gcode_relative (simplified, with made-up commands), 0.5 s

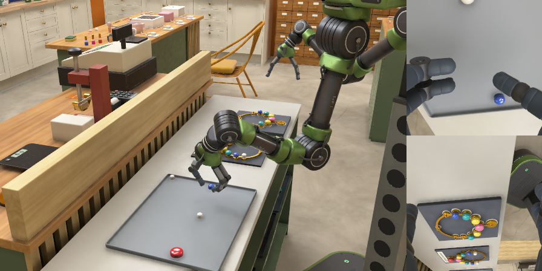R 700 -230 992, -14 22 -97, -84 -54 0, 126, tips 0 -75 146, 12 74 147, -12 74 147. L 227 617 888, -3 -1 -100, 96 27 -3, 37, tips 0 28 130, 12 -26 131, -12 -27 130. Base. Camera -712 1380 1608, 72 -57 -41, -62 -79 0

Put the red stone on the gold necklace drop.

T1 G91 G1 X0.0 Y0.3 Z0.1
T2 G91 G1 X-60.9 Y99.5 Z-7.2 A0.0 B-0.5 C10.1 S37.2
